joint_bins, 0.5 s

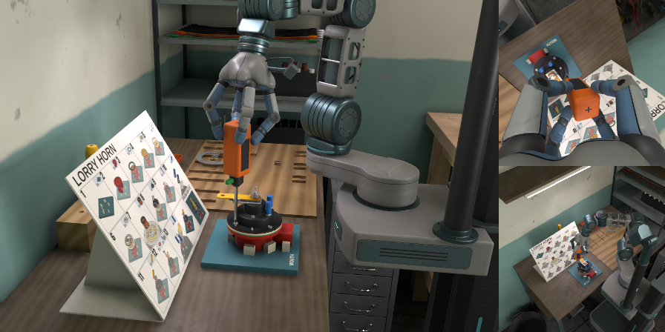R joints 32 -78 -14 108 -18 67 49, 393 190 274, 12 30 -95, 95 22 19, 49, tips 0 -33 156, 35 0 157, 0 34 157, -34 0 157. Torso joints 582. Base. Camera 260 1147 582, 11 -93 -36, -99 -12 2

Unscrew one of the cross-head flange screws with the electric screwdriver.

128 129 128 127 127 129 128 55 128 128 128 128 128 128 128 128 128 128 128 128 128 128 128 128
